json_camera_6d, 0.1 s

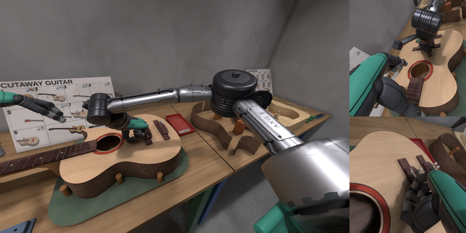R -161 95 482, -6 84 54, 49 -44 75, 0, tips 17 36 106, 20 54 108, 6 43 66, -10 40 59, -21 40 53. L -339 40 279, 21 79 58, -51 60 -62, 96, tips 15 12 123, 21 -106 124, 4 -106 125, -13 -107 122, -28 -104 102. Base. Camera 1306, 6 -84 -53
{"right": {"position": [-0.161, 0.095, 0.482], "rotation": [-0.868, -0.312, 0.386, 0.492, -0.441, 0.751], "gripper": 0.000, "thumb": [0.017, 0.036, 0.106], "index": [0.020, 0.054, 0.108], "middle": [0.006, 0.043, 0.066], "ring": [-0.010, 0.040, 0.059], "little": [-0.021, 0.040, 0.053]}, "left": {"position": [-0.339, 0.040, 0.279], "rotation": [0.836, 0.163, -0.524, -0.507, 0.596, -0.622], "gripper": 0.096, "thumb": [0.015, 0.012, 0.123], "index": [0.021, -0.106, 0.124], "middle": [0.004, -0.106, 0.125], "ring": [-0.013, -0.107, 0.122], "little": [-0.028, -0.104, 0.102]}, "base": [0.000, 0.000, 0.000]}

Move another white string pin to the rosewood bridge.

{"right": {"position": [-0.161, 0.093, 0.482], "rotation": [-0.868, -0.311, 0.387, 0.492, -0.440, 0.751], "gripper": 0.000, "thumb": [0.018, 0.040, 0.104], "index": [0.020, 0.051, 0.106], "middle": [0.006, 0.044, 0.065], "ring": [-0.010, 0.041, 0.058], "little": [-0.021, 0.041, 0.052]}, "left": {"position": [-0.340, 0.040, 0.279], "rotation": [0.836, 0.163, -0.524, -0.507, 0.596, -0.622], "gripper": 0.096, "thumb": [0.015, 0.012, 0.123], "index": [0.021, -0.106, 0.124], "middle": [0.004, -0.106, 0.125], "ring": [-0.013, -0.107, 0.122], "little": [-0.028, -0.104, 0.102]}, "base": [0.000, 0.000, 0.000]}
